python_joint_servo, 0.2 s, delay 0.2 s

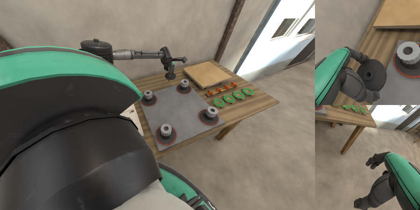R joints 26 106 -39 126 91 -32 4, 401 -337 216, 0 1 -100, 91 42 1, 84, tips 15 -3 124, 24 96 125, 6 96 125, -10 40 66, -22 39 59. L joints 72 73 -85 79 55 -49 58, 541 539 134, 0 0 -100, -81 -59 0, 77, tips 14 -4 124, 24 -97 127, 6 -95 125, -10 -43 56, -22 -42 51. Torso joints 316. Base. Head 52 48. Camera 73 62 590, 37 53 -76, 79 -61 -5
right.servo_j([0.459, 1.847, -0.683, 2.192, 1.594, -0.556, 0.062])
right.gripper.move(0.084)
right.move_thumb(0.015, -0.003, 0.124)
right.move_index(0.024, 0.096, 0.125)
right.move_middle(0.006, 0.096, 0.125)
right.move_ring(-0.010, 0.040, 0.066)
right.move_little(-0.022, 0.039, 0.059)
left.servo_j([1.262, 1.281, -1.486, 1.380, 0.960, -0.863, 1.009])
left.gripper.move(0.077)
left.move_thumb(0.014, -0.004, 0.124)
left.move_index(0.024, -0.097, 0.127)
left.move_middle(0.006, -0.095, 0.125)
left.move_ring(-0.010, -0.043, 0.056)
left.move_little(-0.022, -0.042, 0.051)
torso.move(0.316)
base.move(0.000, 0.000, 0.000)
head.move(0.909, 0.836)

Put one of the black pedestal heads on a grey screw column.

right.servo_j([0.460, 1.848, -0.684, 2.192, 1.595, -0.555, 0.061])
right.gripper.move(0.085)
right.move_middle(0.006, 0.097, 0.125)
right.move_ring(-0.010, 0.041, 0.065)
right.move_little(-0.021, 0.039, 0.059)
left.servo_j([1.297, 1.092, -1.472, 1.223, 0.981, -0.870, 0.916])
left.gripper.move(0.062)
left.move_thumb(0.015, -0.018, 0.124)
left.move_index(0.023, -0.097, 0.127)
left.move_middle(0.006, -0.085, 0.125)
left.move_ring(-0.010, -0.042, 0.056)
left.move_little(-0.021, -0.042, 0.051)
